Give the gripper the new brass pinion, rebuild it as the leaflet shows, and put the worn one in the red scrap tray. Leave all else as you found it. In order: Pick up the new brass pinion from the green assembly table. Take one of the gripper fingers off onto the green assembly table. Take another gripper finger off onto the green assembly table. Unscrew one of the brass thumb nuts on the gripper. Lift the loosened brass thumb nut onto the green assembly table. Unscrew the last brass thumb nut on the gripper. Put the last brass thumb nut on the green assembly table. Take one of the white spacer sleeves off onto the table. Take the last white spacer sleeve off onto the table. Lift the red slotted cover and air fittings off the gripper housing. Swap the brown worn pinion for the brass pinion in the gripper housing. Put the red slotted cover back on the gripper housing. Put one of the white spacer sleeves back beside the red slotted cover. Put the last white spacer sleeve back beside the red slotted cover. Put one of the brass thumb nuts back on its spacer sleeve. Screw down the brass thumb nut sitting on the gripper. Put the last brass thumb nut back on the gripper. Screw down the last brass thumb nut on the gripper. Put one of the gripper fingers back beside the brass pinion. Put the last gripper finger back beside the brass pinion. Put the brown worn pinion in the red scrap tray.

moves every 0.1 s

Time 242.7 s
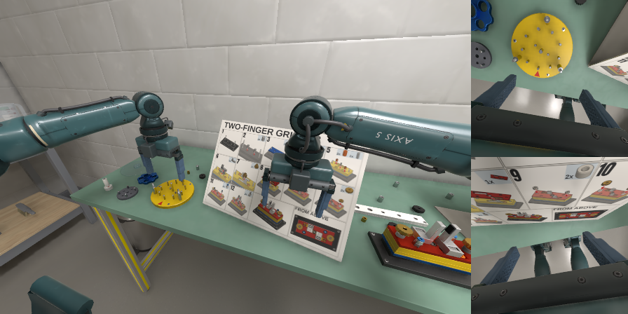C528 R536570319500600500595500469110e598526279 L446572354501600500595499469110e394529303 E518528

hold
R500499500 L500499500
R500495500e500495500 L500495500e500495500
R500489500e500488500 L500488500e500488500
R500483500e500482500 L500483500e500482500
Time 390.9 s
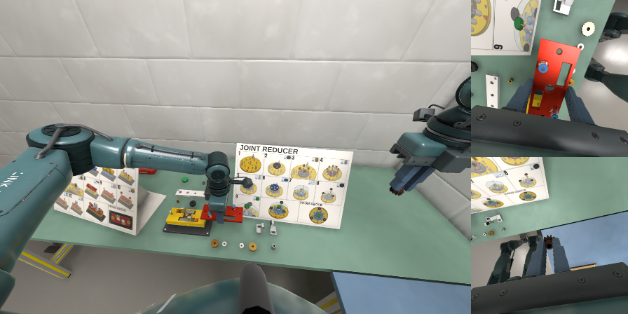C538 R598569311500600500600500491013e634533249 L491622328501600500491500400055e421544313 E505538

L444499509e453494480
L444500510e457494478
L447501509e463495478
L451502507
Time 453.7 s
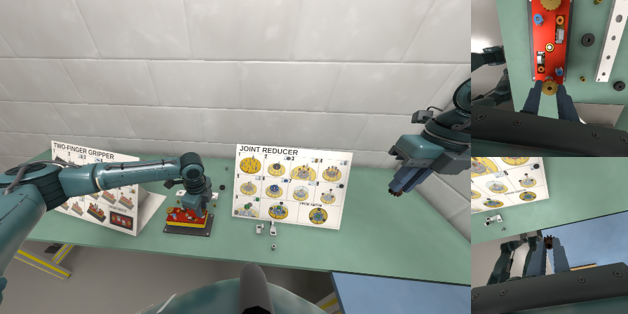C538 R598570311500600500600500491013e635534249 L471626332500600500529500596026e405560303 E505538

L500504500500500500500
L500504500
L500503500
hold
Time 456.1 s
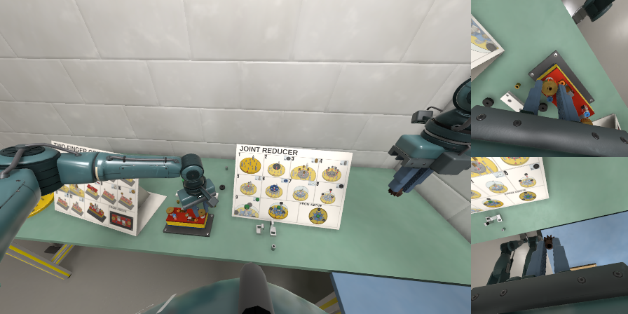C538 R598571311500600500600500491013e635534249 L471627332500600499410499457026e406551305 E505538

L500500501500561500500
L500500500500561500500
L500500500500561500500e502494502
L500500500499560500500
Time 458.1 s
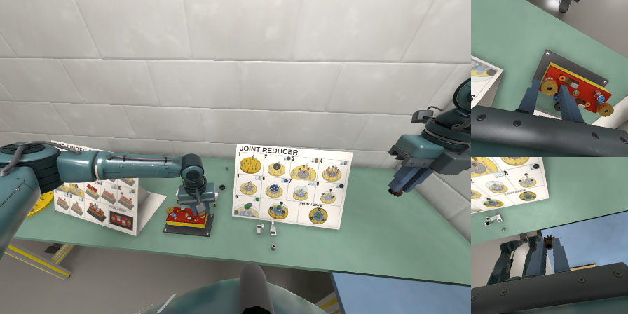C538 R598570311500600500600500491013e635534249 L471627332500600499403500477034e406550306 E505538

L500500500500439500500
L501500500500439501500
L500500500500440501500
L500500500501439500500e500504499
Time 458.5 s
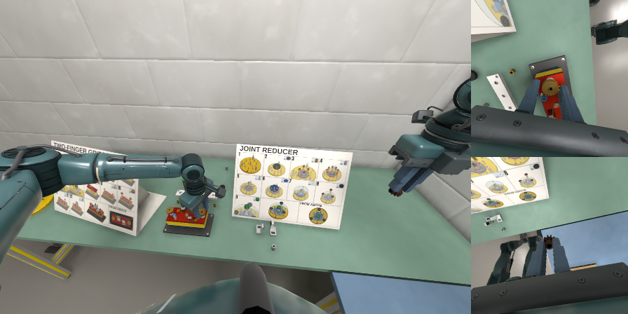C538 R598570311500600500600500491013e635534249 L471627333500600499456499410034e406552305 E505538

L500500500500438500500
L500500500500439500500
L500500500500439501500e499504499
L500500499500439501500
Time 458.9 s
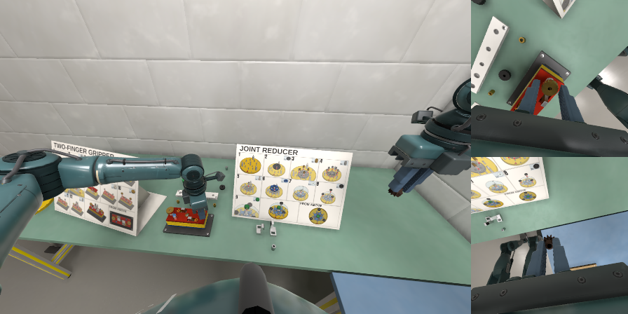C538 R598570311500600500600500491013e635534249 L471627332500600499542499409034e405554305 E505538

L500499500500439500500
L500500500500439500500e498503498
L500501500500439500500
L501500500500439501500
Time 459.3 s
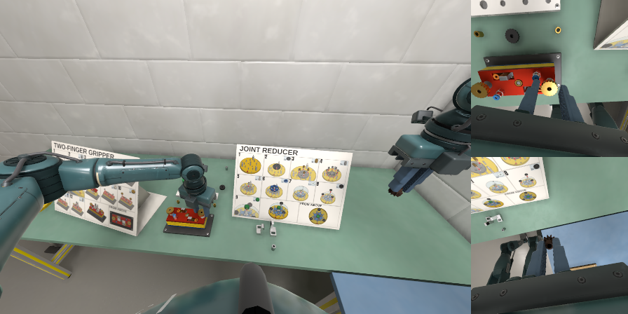C538 R598571311500600500600500491013e635534249 L471628332500600499597500474034e405556304 E505538

L500500500500438501500
L500500500501439500500e499505498
L500500500501440500500
L500500500500439500500
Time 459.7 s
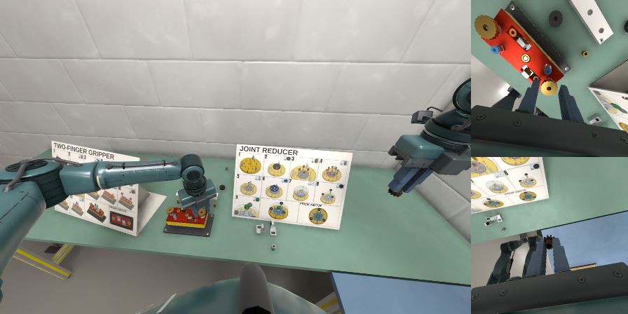C538 R598571311500600500600500491013e635534249 L471627332500600500581500558034e405558303 E505538

L500500500500439500500e499506498
L500500500500443500466
L500500500500464500500
L500500500500486500500
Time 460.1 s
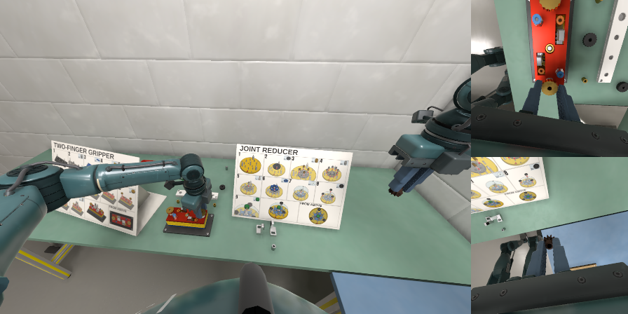C538 R598570311500600500600500491013e635534249 L471627332500600499530501596026e404561302 E505538

hold
L500500500500504500500
L500500500500525500500
L500500500500547500500e500493502
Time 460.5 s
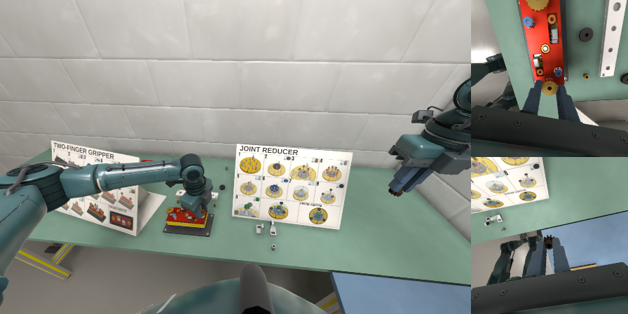C538 R598570311500600500600500491013e635534249 L471627332500600499542501591026e404560302 E505538

L500500500500558500500
L500500501500561499500
L500500501500561499500
L500500501500561499500e500492502
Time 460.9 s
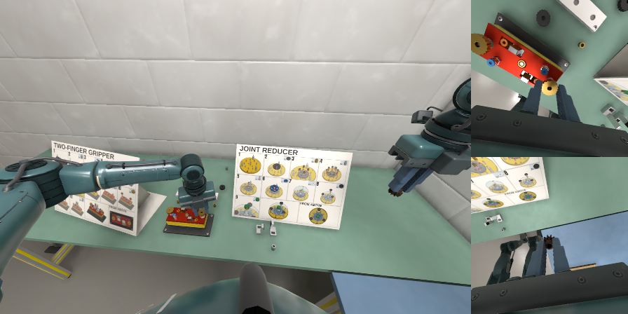C538 R598570311500600500600500491013e635534249 L471627332500600499599500517026e405558303 E505538

L500500501500561499500
L500500501500561499500
L500500501500561499500
L500500501500561499500e501494502
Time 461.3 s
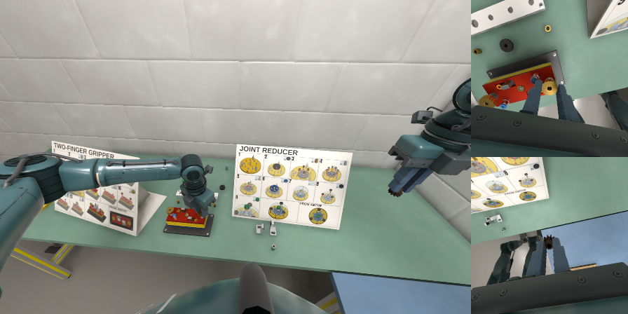C538 R598571311500600500600500491013e635534249 L471628332500600499575500434026e405556304 E505538

L500500501500560499500
L500500501500560499500
L500500501500561499500e501493502
L500500501500561500500
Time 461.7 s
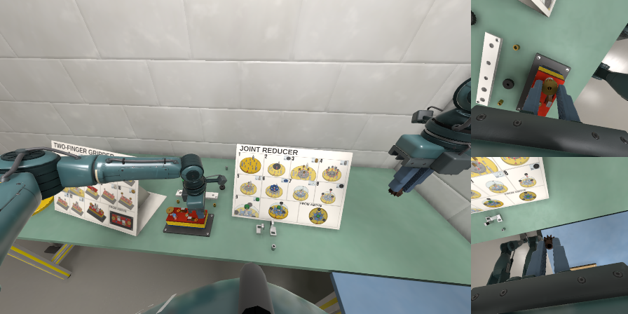C538 R598570311500600500600500491013e635534249 L471627332500600499498499400026e405553305 E505538

L500500501500561500500
L500500501500561500500
L500500500500561500500e502494502
L500500500500561500500
